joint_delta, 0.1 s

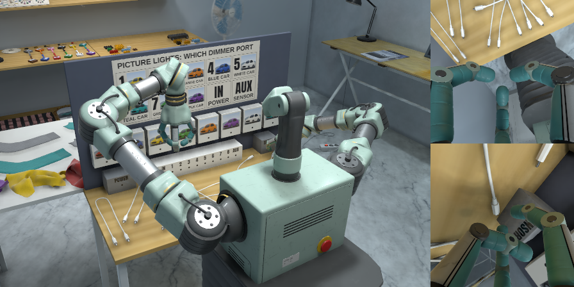R joints 102 64 -125 90 -126 35 -142, 628 -468 38, 67 -1 -75, 75 -1 67, 31, tips 0 28 101, 18 11 146, -18 11 146. L joints 119 24 -90 97 -104 121 -56, 444 79 287, 0 0 -100, 0 -100 0, 22, tips 0 19 133, 16 -10 132, -17 -9 132. Torso joints 281. Base. Camera -626 583 924, 76 -45 -47, -51 -86 0

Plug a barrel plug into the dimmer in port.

R496498504506475514529501t500500501i500500500m499500500 L500500500500500500500499t500500500i500500500m500500500
